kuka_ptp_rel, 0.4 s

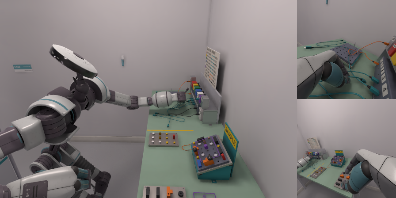R joints 119 117 -68 110 148 -73 -4, 397 -534 407, -6 70 -71, 97 21 13, 13, tips 22 34 153, 23 81 155, 8 54 93. L joints 62 50 -16 77 -4 -101 147, 737 807 38, 48 55 -68, 78 -63 5, 0, tips 22 -51 154, 26 -66 155, 9 -54 88. Torso joints 391. Base. Camera 653 -847 786, -15 91 -40, 99 14 -4

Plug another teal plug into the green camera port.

R: PTP_REL {A1 -0.02, A2 0.00, A3 -0.06, A4 0.03, A5 -0.02, A6 0.04, A7 -0.03}
R: GRIP(13.1)
L: PTP_REL {A1 1.85, A2 0.89, A3 -0.43, A4 0.27, A5 0.67, A6 -1.07, A7 -1.36}
L: SET_middle({middle_x 0.0, middle_y 0.1, middle_z -4.7})
